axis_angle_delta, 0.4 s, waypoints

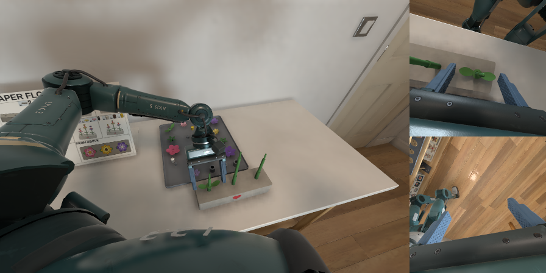R 229 -542 1149, 0 0 -100, 0 -100 0, 110. L 339 136 916, -38 -33 -87, -66 75 1, 82. Base. Head 26 44. Camera 103 36 1358, 65 31 -70, 44 -90 0

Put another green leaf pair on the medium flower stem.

left position: 10.2 3.9 0.8; rotation: 0.00 -0.02 1.00 26.3
base: 0.0 0.0 0.0
head: -0.1 0.0
